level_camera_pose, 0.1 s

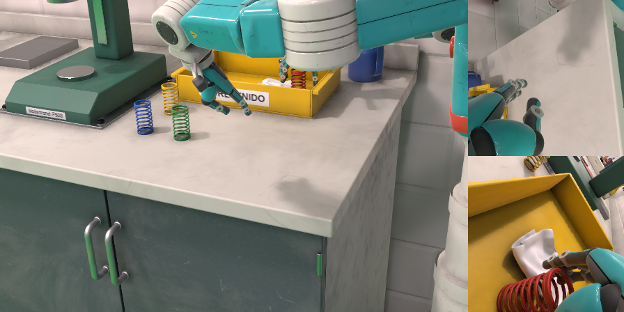R 118 431 1194, -5 100 2, -93 -5 37, 57, tips 7 -2 82, 14 65 83, 3 66 83, -8 66 81, -21 83 54. L -56 342 809, -38 92 13, -83 -27 -49, 34, tips 21 -54 59, 18 -95 63, 3 -102 67, -6 -25 39, -14 -25 36. Camera 1324, -2 45 89, 100 4 0
R529608548495600502407495537057t500500500i500500500m500500500r500500500l500500500 L486585452462592513417473451034t500500500i500500500m500500500r500500500l500500500

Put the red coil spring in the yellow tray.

R529606549495600502407495537057t500499500 L486585452462592513417473451032t504498500i500501500m501501500r500501516l500501514
